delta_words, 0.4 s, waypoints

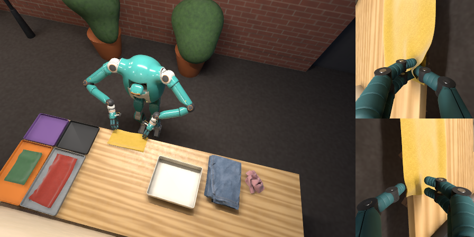R -485 1652 802, 19 70 -69, -17 -67 -72, 34, tips 0 -26 145, 12 25 146, -12 25 147. L -216 1658 721, -47 70 -53, 17 66 73, 0, tips 0 4 146, 12 -5 147, -12 -3 147. Base. Camera 2483, 5 87 48, 100 -5 0

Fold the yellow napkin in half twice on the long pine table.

R right 1 away 3 close 1t500499500i500500500m500500500 Lt500473482i500521488m500522488 B500500500
